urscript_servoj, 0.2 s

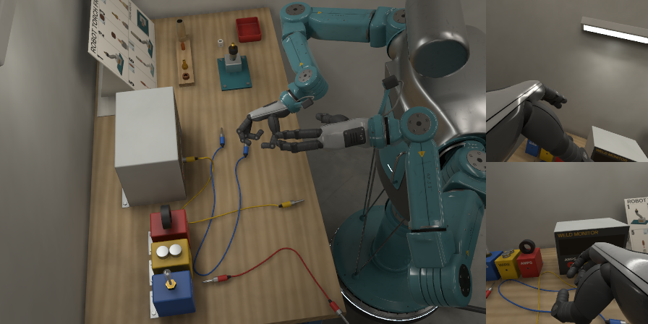R joints 89 32 -83 127 25 -78 132, 520 6 155, 31 67 -68, 93 -34 9, 13, tips 17 27 106, 17 67 107, 6 43 74. L joints 111 60 -45 139 65 -91 123, 446 178 432, 59 -65 -47, -80 -56 -22, 96, tips 15 12 123, 21 -106 124, 4 -106 125. Torso joints 251. Base. Camera 617 845 1244, -4 -59 -80, -99 11 -3
servoj([1.5468, 0.5577, -1.4441, 2.2091, 0.4380, -1.3550, 2.2977]) # right
rq_move(221) # right
set_thumb([0.017, 0.027, 0.106]) # right
set_index([0.017, 0.067, 0.107]) # right
set_middle([0.006, 0.043, 0.074]) # right
servoj([1.9352, 1.0456, -0.7830, 2.4224, 1.1355, -1.5857, 2.1513]) # left
rq_move(0) # left
set_thumb([0.015, 0.012, 0.123]) # left
set_index([0.021, -0.106, 0.124]) # left
set_middle([0.004, -0.106, 0.125]) # left
set_torso([0.251])
set_base([0.000, 0.000, 0.0000])

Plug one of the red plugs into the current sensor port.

servoj([1.5531, 0.6444, -1.4755, 2.2512, 0.5034, -1.0840, 2.1091]) # right
set_middle([0.006, 0.044, 0.073]) # right
servoj([1.9385, 1.0439, -0.7825, 2.4204, 1.1371, -1.5883, 2.1504]) # left
set_base([0.000, 0.000, 0.0002])
